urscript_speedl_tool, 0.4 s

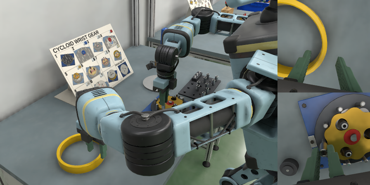R 102 593 852, 0 100 0, 54 0 84, 15. L -143 622 599, 0 100 0, 84 0 -55, 47. Base. Camera 688, 0 54 84, 100 0 0

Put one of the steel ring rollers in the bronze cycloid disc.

speedl(in_tool([-0.004, 0.002, 0.009, 0.00, 0.00, 0.00]), a=5) # right
rq_move(255) # right
speedl(in_tool([0.000, 0.000, 0.000, 0.00, 0.00, 0.00]), a=5) # left
rq_move(146) # left
set_base([0.000, 0.000, 0.000])
